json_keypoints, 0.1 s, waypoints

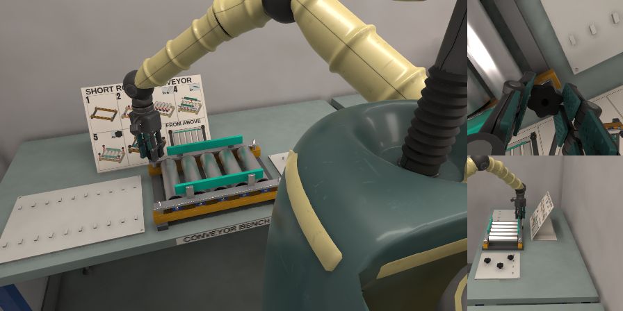R 739 287 98, 0 0 -100, 71 70 0, 36. Base. Camera -157 282 659, 79 -24 -56, -31 -95 -2
{"arm": {"points": [739.0, 286.8, 217.9, 719.0, 267.5, 97.9, 758.6, 306.7, 97.9]}, "base": [0.0, 0.0, 0.000]}

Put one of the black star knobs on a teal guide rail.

{"arm": {"points": [739.8, 285.8, 218.1, 731.1, 281.2, 98.1, 748.5, 291.0, 98.1]}, "base": [0.1, 0.0, 0.000]}
